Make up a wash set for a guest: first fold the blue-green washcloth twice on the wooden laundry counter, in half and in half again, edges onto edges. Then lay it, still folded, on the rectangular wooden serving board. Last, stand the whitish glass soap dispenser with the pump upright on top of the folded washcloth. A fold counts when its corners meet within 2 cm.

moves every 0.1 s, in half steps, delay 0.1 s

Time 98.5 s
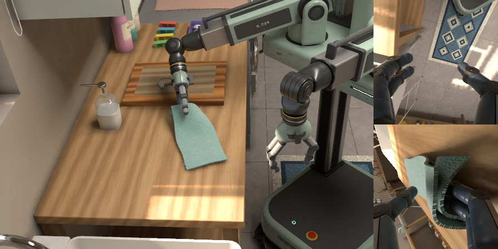C538 R479750579510562422492578562028t500459647i512504638m488505639e499705628 L553724484500600500599500513070t500544646i512457647m488457646e573667500

Rt500494499i500494497m500494497
Rt500495499i500494497m500494497
Rt500495499i500495497m500494497
Ri500495496m500495496
Ri500495496m500495496
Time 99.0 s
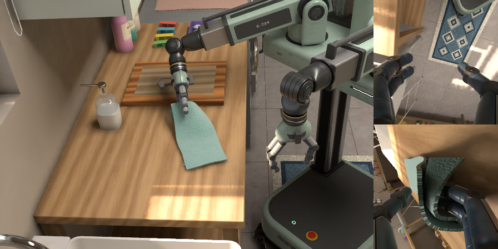C538 R479750579510562422492578562028t500451646i512496634m488496634e499705628 L553724484500600500599500513070t500544646i512457647m488457646e573667500

Ri500495496m500495496
Ri500495496m500495496
Ri500495496m500495496
Ri500495496m500495496
Rt500501500i500495496m500495496
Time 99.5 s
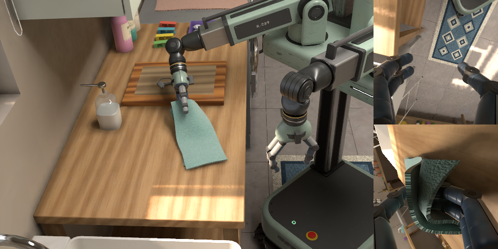C538 R479750579510562422492578562022t500450646i512489628m488489629e499705628 L553724484500600500599500513070t500544646i512457647m488457646e573667500

Ri500495496m500495496
Ri500496496m500496496
Rt500500499i500497496m500496496
hold
Ri500499497m500498497
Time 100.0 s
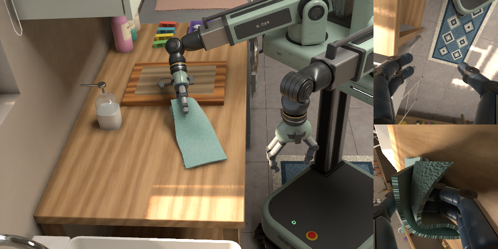C538 R479750579510562422492578562015t500451645i512483622m488483623e499705628 L553724484500600500599500513070t500544646i512457647m488457646e573667500

Ri500499497
Rt500500499
Rt500500499i500499497m500499497
Rm500499498
Rt500501500i500499498m500499498
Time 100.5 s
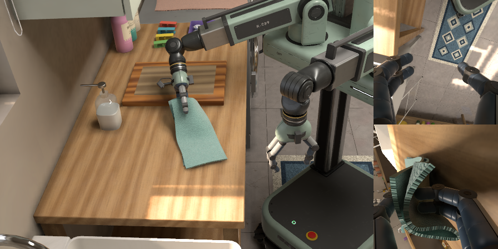C538 R479750579510562422492578562014t500451644i512482618m488482620e499705628 L553724484500600500599500513070t500544646i512457647m488457646e573667500

Rt500501500i500499498m500499498
Ri500499498
Ri500500498m500500498
Rt500501500i500500498m500500498
Ri500500498m500500498
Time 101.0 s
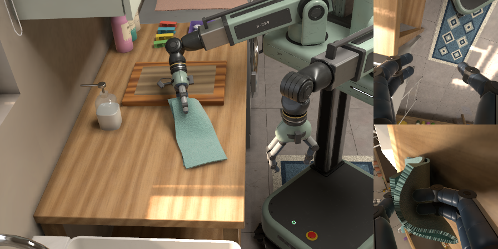C538 R479750579510562422492578562012t500452644i512481615m488481618e499705628 L553724484500600500599500513070t500544646i512457647m488457646e573667500

Ri500500498m500499498
Ri500500498m500499498
Rm500499497
hold
Rm500500498
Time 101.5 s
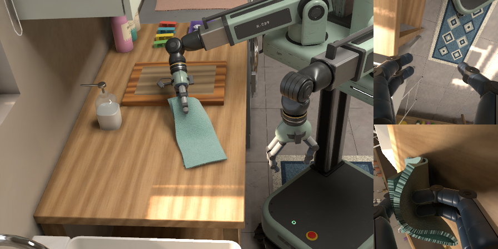C538 R479750579510562422492578562011t500452644i512481612m488481615e499705628 L553724484500600500599500513070t500544646i512457647m488457646e573667500

Rm500500498
hold
hold
hold
hold
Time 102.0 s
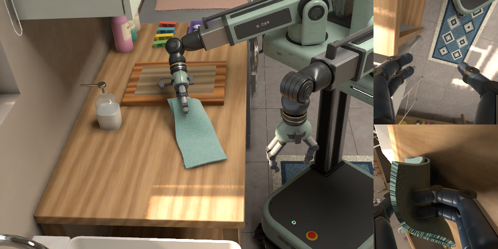C538 R479750579510562422492578562011t500452644i512481612m488481612e499705628 L553724484500600500599500513070t500544646i512457647m488457646e573667500

hold
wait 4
Ri500502503m500502503
Ri500504505m500504505
hold
Ri500503504m500503504
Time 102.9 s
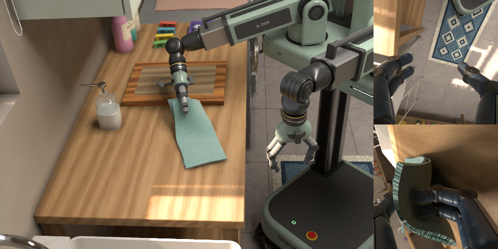C538 R479750579510562422492578562014t500452644i512483616m488483616e499705628 L553724484500600500599500513070t500544646i512457647m488457646e573667500

Ri500502503m500502503
Rm500501503
Ri500501502
Ri500500502m500501502
Ri500500502m500501502
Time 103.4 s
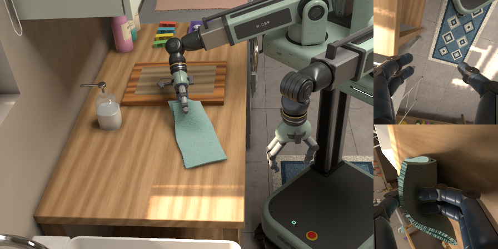C538 R479750579510562422492578562016t500452644i512486620m488486620e499705628 L553724484500600500599500513070t500544646i512457647m488457646e573667500

Ri500500502m500501502
Ri500501502m500500502
Ri500501502m500500502
Ri500501502m500500502
Ri500501502m500501502
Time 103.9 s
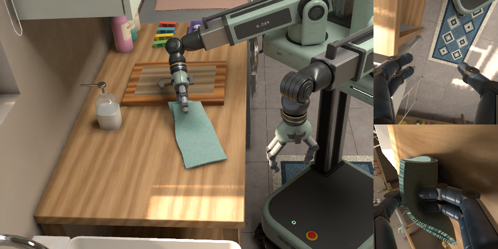C538 R479750579510562422492578562017t500452644i512486623m488487624e499705628 L553724484500600500599500513070t500544646i512457647m488457646e573667500

Ri500501502m500501502
Ri500501502m500501502
Rt500502500i500501502m500501502
Rt500508501i500501502m500501502
Rt500508501m500501502
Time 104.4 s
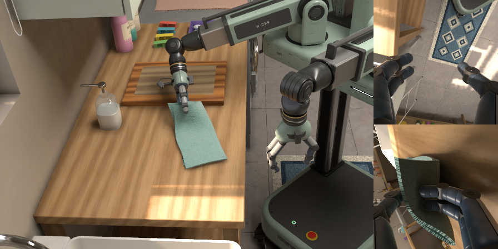C538 R479750579510562422492578562017t500453644i512488626m488488627e499705628 L553724484500600500599500513070t500544646i512457647m488457646e573667500

Rt500508500i500501502m500501502
Rt500508500m500501502
Rt500508500i500501502
Rt500508500i500501502
Rt500508499
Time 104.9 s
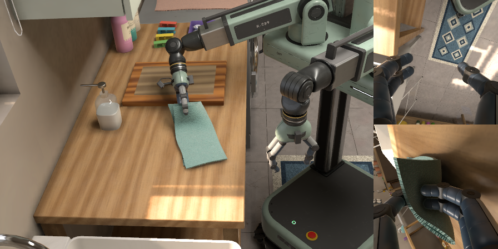C538 R479750579510562422492578562004t500468645i512489629m488489630e499705628 L553724484500600500599500513070t500544646i512457647m488457646e573667500

Rt500508499
Rt500508499
Rt500508499
Rt500508499
Rt500508498
Rt500508499
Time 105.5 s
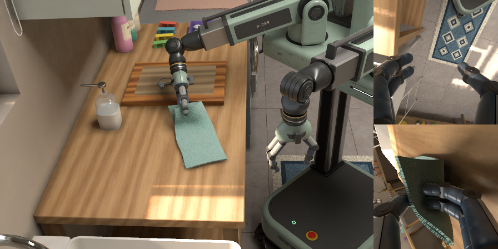C538 R479750579510562422492578562000t500474645i512492631m488491631e499705628 L553724484500600500599500513070t500544646i512457647m488457646e573667500

Rt500508499
Rt500498499i500502502m500502502
Rt500496500i500505504m500505504
Rt500508499m500505504
Rt500508498i500504503m500505503
Rt500508499i500503503m500503503
Rt500508498
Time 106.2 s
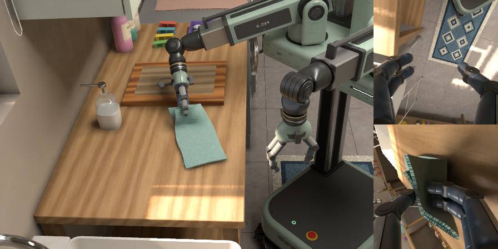C538 R479750579510562422492578562003t500477645i512496635m488497635e499705628 L553724484500600500599500513070t500544646i512457647m488457646e573667500

Rt500508498i500502502m500501502
Rt500508498i500502502m500501502
Rt500508498m500501502
Rm500501502
Rt500508498i500500502m500501502
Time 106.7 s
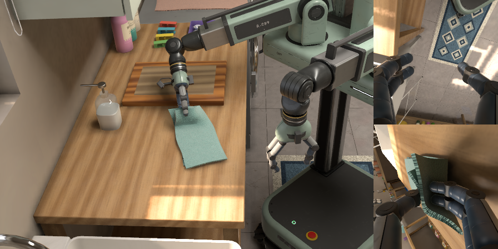C538 R479750579510562422492578562003t500480646i512500638m488500639e499705628 L553724484500600500599500513070t500544646i512457647m488457646e573667500

Rm500501502
Rt500508498i500500502m500501502
Rt500508498i500501502m500501502
Rt500508498m500501502
Rt500509497i500501501m500501501
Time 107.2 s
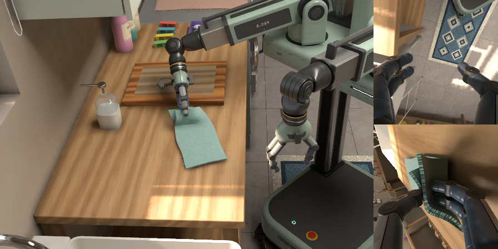C538 R479750579510562422492578562004t500482646i512502641m488503642e499705628 L553724484500600500599500513070t500544646i512457647m488457646e573667500

Rt500509497i500501502m500501502
Rt500509497m500501501
Rt500509497i500500501m500501501
Rt500509497i500500501m500501501
Rt500509497i500500501
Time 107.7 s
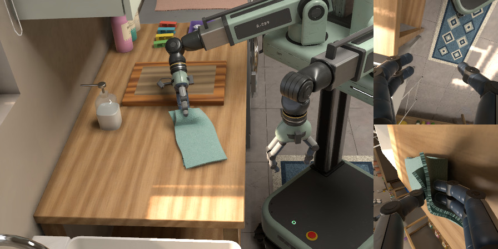C538 R479750579510562422492578562004t500485646i512505643m488506644e499705628 L553724484500600500599500513070t500544646i512457647m488457646e573667500

Rt500509497i500500501m500500501
Rt500509497i500500501m500500501
Ri500500501
Rt500509496i500500501m500500501
Rt500509496i500500501
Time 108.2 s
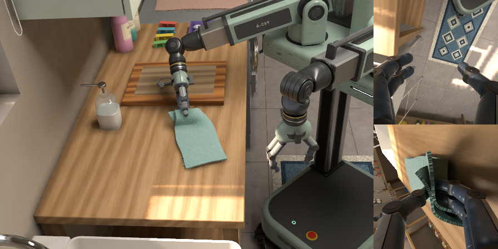C538 R479750579510562422492578562005t500487646i512508646m488509646e499705628 L553724484500600500599500513070t500544646i512457647m488457646e573667500

hold
Rt500509497
hold
hold
Rt500509496
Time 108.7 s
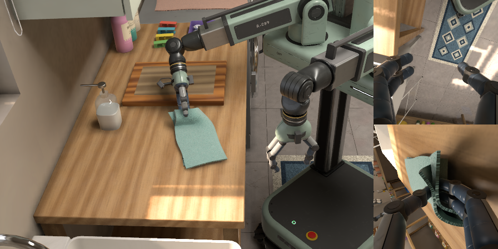C538 R479750579510562422492578562004t500489645i512510647m488511647e499705628 L553724484500600500599500513070t500544646i512457647m488457646e573667500

hold
R500494504t500509496
R500486512
R498478520
R498474524t500509496
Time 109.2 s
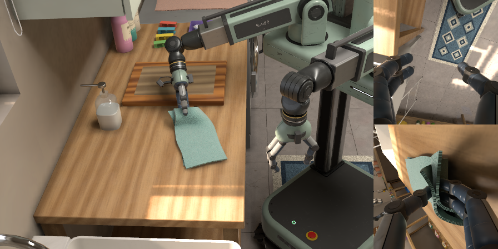C538 R478748580510562422492578562004t500490645i512511647m488511647e499704629 L553724484500600500599500513070t500544646i512457647m488457646e573667500

R499472526
R498472524t500509496
R498476522
R498480520t500509496
hold
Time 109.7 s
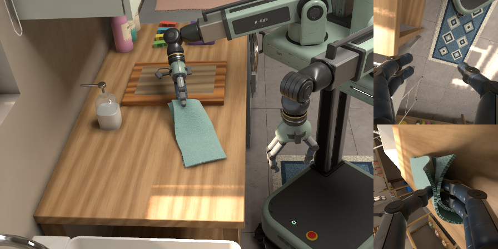C538 R477742586510562422492578562004t500491645i512511647m488512648e498700633 L553724484500600500599500513070t500544646i512457647m488457646e573667500

R501492506
Rt500509496
hold
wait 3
Rt500498499
Rt500497499
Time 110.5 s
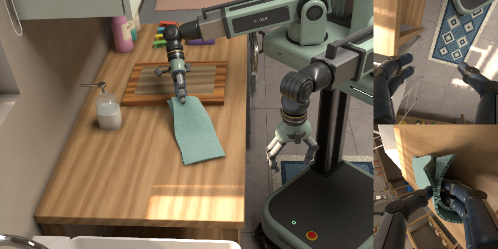C538 R477741586510562422492578562005t500490645i512511647m488512648e498699634 L553724484500600500599500513070t500544646i512457647m488457646e573667500

Rt500496499
Rt500495500
Rt500494501
Rt500494501
Rt500494501
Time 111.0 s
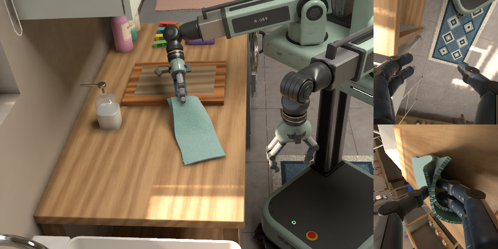C538 R477741586510562422492578562010t500481645i512508647m488509647e498699634 L553724484500600500599500513070t500544646i512457647m488457646e573667500

Rt500494501
Rt500494500
Rt500494500
Rt500494500
Rt500494500
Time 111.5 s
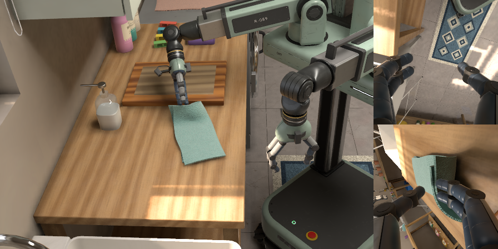C538 R477741586510562422492578562019t500472646i512508647m488509647e498699634 L553724484500600500599500513070t500544646i512457647m488457646e573667500

Rt500494500
Rt500494500
Rt500494500
R503506498t500494500
R505516493
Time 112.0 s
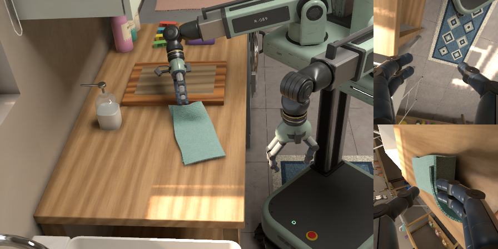C538 R477741586510562422492578562028t500463646i512508647m488509647e498699634 L553724484500600500599500513070t500544646i512457647m488457646e573667500

R505526488
R505532485
R506528487
hold
hold
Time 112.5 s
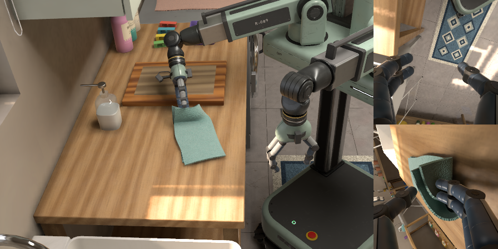C538 R478747584510562422492578562030t500461646i512508646m488508647e498703632 L553724484500600500599500513070t500544646i512457647m488457646e573667500

hold
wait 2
R502500499
Ri500493497m500493497
hold
Ri500494497m500494497
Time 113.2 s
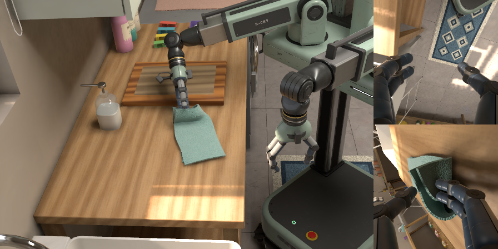C538 R478747584510562422492578562027t500461646i512505645m488505645e498703632 L553724484500600500599500513070t500544646i512457647m488457646e573667500

Ri500494497m500494497
Ri500494497m500494497
Ri500495497m500495497
Ri500496498m500496498
Ri500497498m500497498
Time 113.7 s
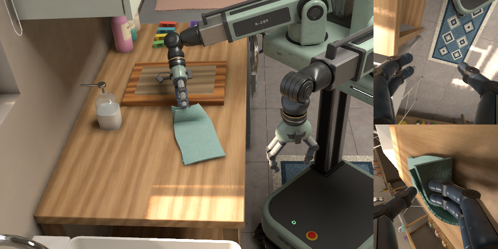C538 R478747584510562422492578562018t500461646i512496640m488496641e498703632 L553724484500600500599500513070t500544646i512457647m488457646e573667500

Ri500498498m500498498
hold
Ri500499498m500499498
Ri500499498m500499498
Ri500499498m500499498
Ri500498498m500498498
Ri500498498m500498498
Rt500492500m500498498
Rt500491500i500499498
Rt500491500i500499498m500499498
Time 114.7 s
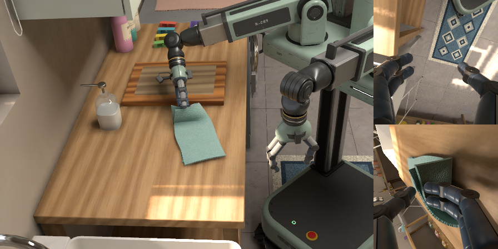C538 R478747584510562422492578562019t500455646i512491635m488491635e498703632 L553724484500600500599500513070t500544646i512457647m488457646e573667500

Rt500493499i500499498m500499498
Rt500495500i500499498m500499498
Rt500497500i500499498m500499498
Ri500499498m500499498
Ri500499498m500499498
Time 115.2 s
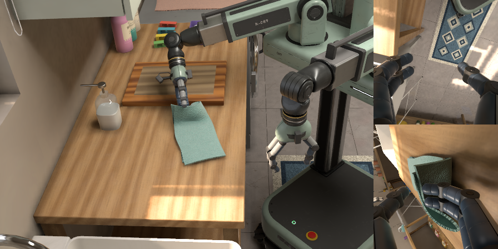C538 R478747584510562422492578562024t500448646i512489631m488490632e498703632 L553724484500600500599500513070t500544646i512457647m488457646e573667500

Rt500501500i500499498m500499498
Ri500499498m500499498
Ri500499498m500499498
Rt500500499i500499498m500499498
Ri500499498m500499498
Ri500499498m500499498
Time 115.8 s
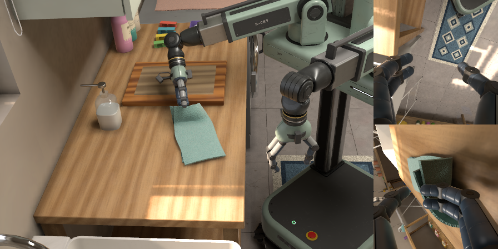C538 R478747584510562422492578562021t500449645i512487628m488488628e498703632 L553724484500600500599500513070t500544646i512457647m488457646e573667500

Rm500499498
Rt500500499
R503500501505500501500
R503500501520500502500
R503502501532500504500t500501500
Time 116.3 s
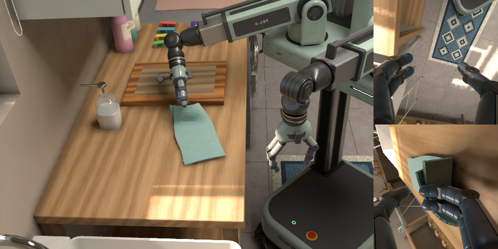C538 R478747584510563423492577563021t500449644i512487626m488487626e498702631 L553724484500600500599500513070t500544646i512457647m488457646e573667500

R502504499540500505500t500501500
R503508501542500506500
R503512501542500506500t500501500
R503514501540500505500
R502516499535502505500
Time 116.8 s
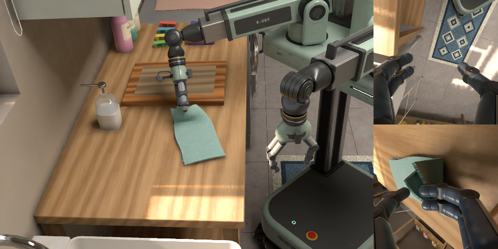C538 R478749585507583444489556582020t500450644i512487626m488487626e500694621 L553724484500600500599500513070t500544646i512457647m488457646e573667500

R501512497526502506500
R502508496516500504500t500501500
hold
hold
R503500501500500500500
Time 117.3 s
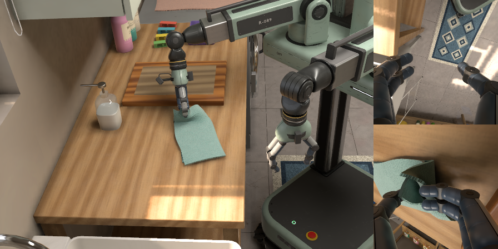C538 R477751585505590457488543589019t500451644i512487626m488487626e501693616 L553724484500600500599500513070t500544646i512457647m488457646e573667500

hold
hold
R503498501
R503494498
hold
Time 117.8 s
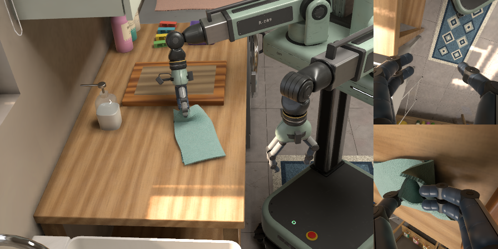C538 R477750585505590457489543589019t500451644i512487626m488487626e501693616 L553724484500600500599500513070t500544646i512457647m488457646e573667500

R503496498
hold
R503500501
hold
hold
Ri500504504m500504504
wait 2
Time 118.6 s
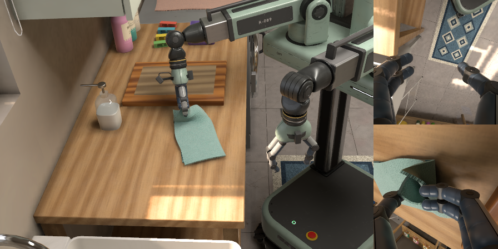C538 R478750585505590457488543589020t500451644i512488628m488489628e501692616 L553724484500600500599500513070t500544646i512457647m488457646e573667500

Ri500503503m500502503
Rm500502502
Ri500502502m500502502
Ri500501502m500502502
Ri500501502m500501502
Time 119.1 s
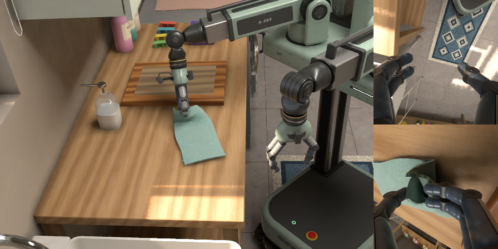C538 R478750585505590457488543589024t500451644i512492632m488492632e501692616 L553724484500600500599500513070t500544646i512457647m488457646e573667500

Ri500501502m500501502
Ri500501502m500501502
Ri500501502m500501502
Rm500501502
hold
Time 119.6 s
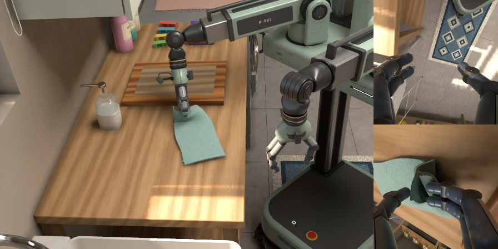C538 R478750585505590457488543589025t500451644i512494635m488494635e501692616 L553724484500600500599500513070t500544646i512457647m488457646e573667500

Rt500501499
Rt500502500
R502498499t500501500
R502496496t500498501
R503494494t500497501
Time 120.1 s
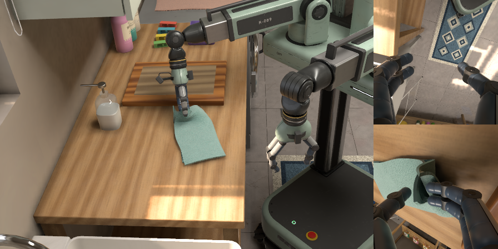C538 R477750585505590457489543589025t500452644i512494636m488494636e501692616 L553724484500600500599500513070t500544646i512457647m488457646e573667500

R503494494
R503494494t500498501
Rt500498501
hold
hold
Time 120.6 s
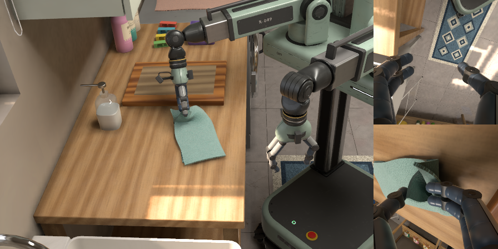C538 R478749583505590457488543589029t500448645i512494636m488494636e501691615 L553724484500600500599500513070t500544646i512457647m488457646e573667500

hold
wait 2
Rt500507500
Rt500510500
Rt500507501
Rt500505501
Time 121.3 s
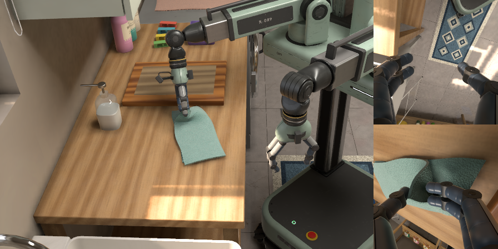C538 R478749583505590457488543589022t500455646i512494636m488495636e501691615 L553724484500600500599500513070t500544646i512457647m488457646e573667500

Rt500504501
Rt500505501
Rt500506501
Rt500506501
Rt500506500
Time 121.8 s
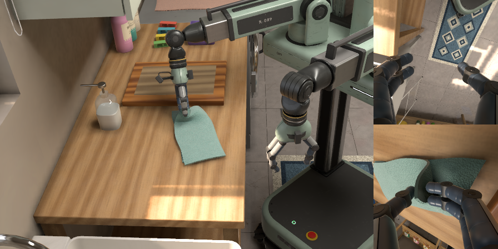C538 R478749583505590457488543589014t500463648i512494636m488495636e501691615 L553724484500600500599500513070t500544646i512457647m488457646e573667500

Rt500506500
Rt500506500
Rt500506500
Rt500506500
Rt500506500
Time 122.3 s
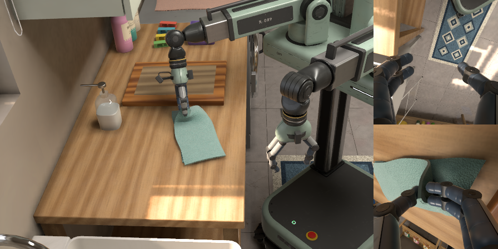C538 R478749583505590457488543589006t500471648i512494636m488495636e501691615 L553724484500600500599500513070t500544646i512457647m488457646e573667500

Rt500506500
Rt500506500
Rt500506499
Rt500507499
Rt500507499
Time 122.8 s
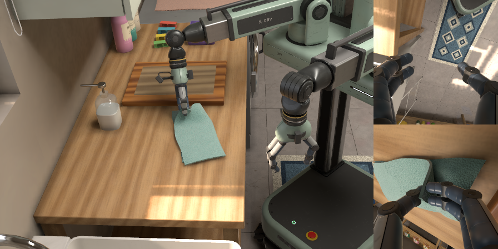C538 R478749583505590457488543589000t500479648i512496637m488496637e501691615 L553724484500600500599500513070t500544646i512457647m488457646e573667500

Rt500507499
Rt500508498
Rt500508498
Rt500508498
R498500504502494499500
R494500510502484499500t500508498
R487502517500474500500
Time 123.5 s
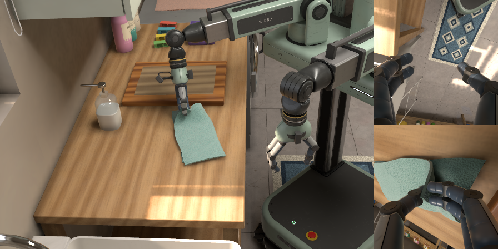C538 R477749584506590457487543589000t500480648i512496637m488496637e499691615 L553724484500600500599500513070t500544646i512457647m488457646e573667500

R482502524500466500500
R477504529500462500500t500509498
R477506532500460500500
R478508531500462500500
R481510527500464500500
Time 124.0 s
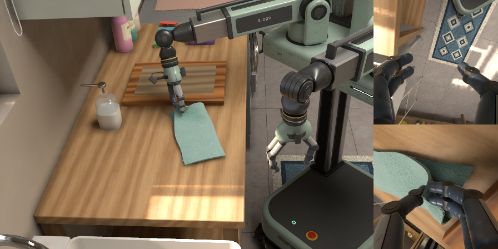C538 R473749589517590460465543583000t500481648i512497637m488497637e488692618 L553724484500600500599500513070t500544646i512457647m488457646e573667500

R486508524500472500500t500509497
R490508519500480500500
hold
R500504504500494500500
hold
